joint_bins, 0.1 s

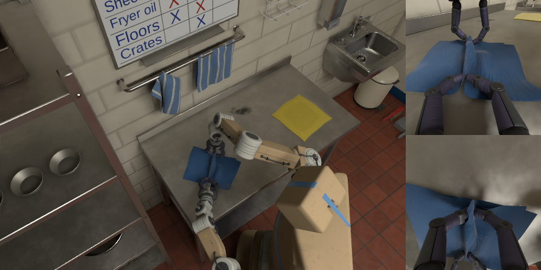R joints 123 -14 126 88 63 30 17, 445 -369 895, 0 0 -100, -100 -1 0, 1, tips 0 -11 143, 0 6 141. L joints 73 -11 -77 51 -36 12 143, 441 -232 891, 2 -91 -41, -100 -2 0, 1, tips 0 -8 142, 0 -25 145. Torso joints 414. Camera 298 440 2299, 14 -55 -83, -98 -20 -3

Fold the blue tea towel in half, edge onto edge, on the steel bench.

128 128 128 128 128 128 128 0 128 116 135 128 141 136 128 128 128 128 128 128 128 1 128 143 136 128 116 135 128
